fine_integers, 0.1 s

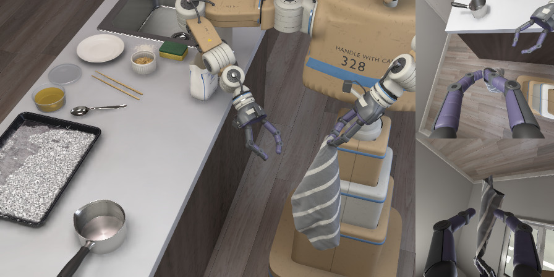R 398 -231 1053, 54 65 -53, -82 54 -18, 34, tips 0 -26 146, 0 25 146. L 483 -67 1234, 30 -57 -77, -95 -21 -22, 0, tips 0 4 147, 0 -9 146. Camera 1513 -12 2239, -66 -24 -71, -32 95 -2
39786,-23082,105306,-11129,18433,3897,3384,0,-2553,14584,0,2491,14639,48289,-6749,123445,20674,-17976,9290,0,0,370,14681,0,-851,14634

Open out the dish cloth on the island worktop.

39784,-23078,105309,-11129,18433,3896,3408,0,-2625,14583,0,2461,14619,47898,-6499,123304,20384,-18699,9068,0,0,-3017,12248,0,3515,11280
